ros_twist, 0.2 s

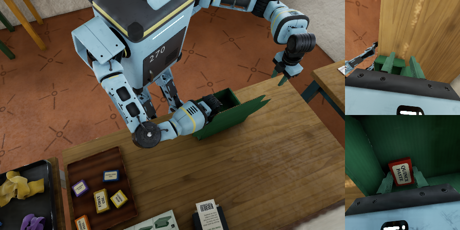R 397 -40 24, 1 0 -100, 41 91 0, 51. L 532 266 229, 0 0 -100, 91 -41 0, 40. Base. Camera 605 -477 999, -35 33 -88, 74 68 -3

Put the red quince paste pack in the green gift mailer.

right_twist: {linear: {x: 0.000, y: 0.000, z: 0.000}, angular: {x: 0.00, y: 0.00, z: 0.00}}
right_gripper: {position: 0.065}
left_twist: {linear: {x: 0.000, y: 0.000, z: 0.000}, angular: {x: 0.00, y: 0.00, z: 0.00}}
left_gripper: {position: 0.040}
cmd_vel: {linear: {x: 0.000, y: 0.000}, angular: {z: 0.00}}
